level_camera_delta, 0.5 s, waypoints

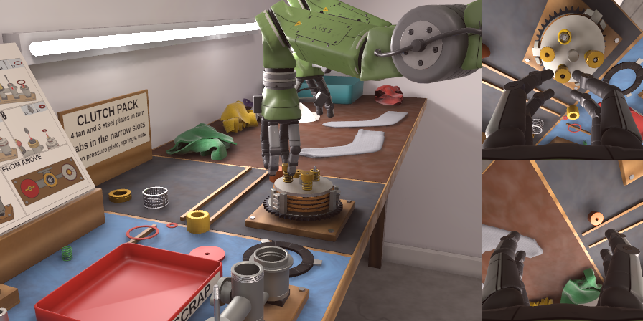R 145 250 1173, 0 100 0, -81 0 -59, 126, tips 18 -74 147, 18 74 146, -18 74 146, -18 -74 147. L 69 288 901, 1 100 0, 13 0 -99, 28, tips 18 22 147, 18 -22 147, -18 -22 146, -18 21 146. Base. Camera 391, 0 29 96, 100 1 0

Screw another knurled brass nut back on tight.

R500500500500500500500t500500500i500500500m500499501r500500500 L503500494500455501477t500487497i500516495m500516496r500485496
